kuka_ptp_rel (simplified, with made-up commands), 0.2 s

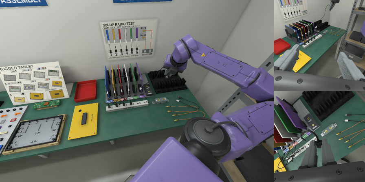R joints 81 118 118 132 52 104 41, 354 -511 1159, 36 -29 -89, -83 -54 -16, 16. L joints 149 108 40 127 -14 -76 128, 383 217 1187, 13 -95 -29, -98 -8 -18, 94. Torso joints 819. Base. Head -42 47. Camera 110 -54 1534, 50 -46 -73, -67 -74 0

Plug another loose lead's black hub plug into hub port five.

R: PTP_REL {A1 7.67, A2 3.74, A3 -4.82, A4 2.49, A5 7.98, A6 -3.77, A7 6.11}
R: GRIP(0.0)
L: PTP_REL {A1 0.02, A2 -0.05, A3 -0.06, A4 -0.06, A5 0.03, A6 0.01, A7 -0.06}
